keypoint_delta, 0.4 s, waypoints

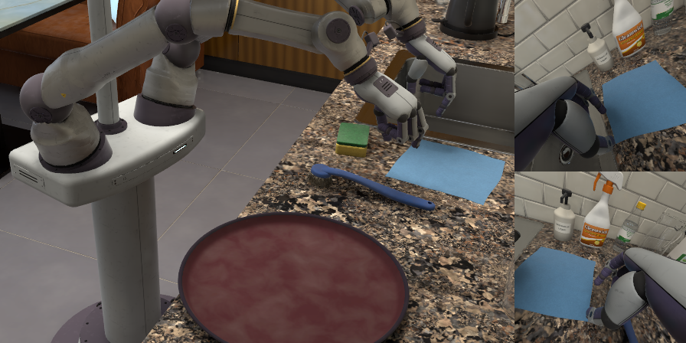R 301 606 1160, 22 96 17, 73 -5 -68, 19, tips 16 22 137, 25 80 138, 6 36 98, -11 31 88. L 390 606 1321, -6 99 -9, -94 -2 33, 20, tips 17 -22 137, 25 -80 138, 6 -36 98, -11 -30 88. Camera 694, 2 51 86, 100 -4 0

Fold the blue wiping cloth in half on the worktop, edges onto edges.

R525541496497501502504500497t500500500i500500500m500500500r500499500 L521543487496499502505499499t500500500i500500500m500500500r500500500
